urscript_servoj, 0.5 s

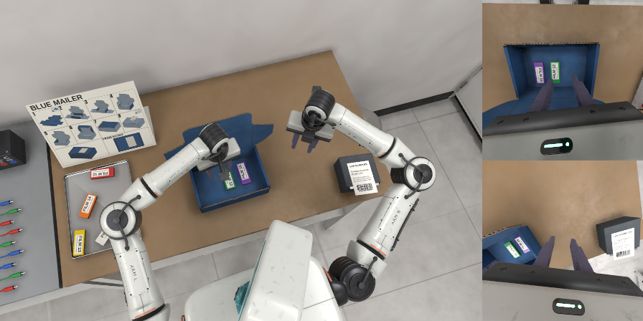R joints 111 54 -91 95 -76 105 -101, 461 -296 161, 0 0 -100, -58 -82 0, 40. L joints 105 6 -91 75 -76 94 -104, 476 -21 118, 1 0 -100, -12 99 0, 48. Torso joints 305. Base. Camera 97 40 1181, 35 -12 -93, -31 -95 1
servoj([1.9304, 0.9371, -1.5808, 1.6623, -1.3305, 1.8277, -1.7689]) # right
rq_move(175) # right
servoj([1.8314, 0.1022, -1.5883, 1.3005, -1.3276, 1.6421, -1.8152]) # left
rq_move(160) # left
set_torso([0.305])
set_base([0.000, 0.000, 0.0000])

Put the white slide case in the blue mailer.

servoj([1.8802, 0.5147, -1.6118, 1.6504, -1.2973, 1.6602, -1.2536]) # left
set_base([0.000, 0.000, -0.0001])
